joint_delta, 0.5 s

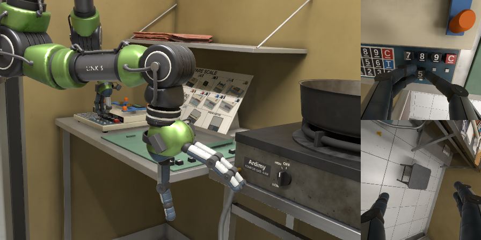R joints 36 -21 117 0 -100 0, 334 -397 150, 48 -34 -81, 66 -47 59, 126, tips 0 -75 146, 12 74 147, -12 74 147. L joints 86 23 55 19 -108 34, 136 693 69, -4 8 -100, 48 -87 -9, 15, tips 0 16 145, 12 -17 146, -12 -16 146. Torso joints 843. Base. Camera 185 -1006 423, 17 96 -21, 99 -16 5

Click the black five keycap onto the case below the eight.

Rt500500500i500500500m500500500 L499501493499506498485t500493498i500505498m500504499 B500500500
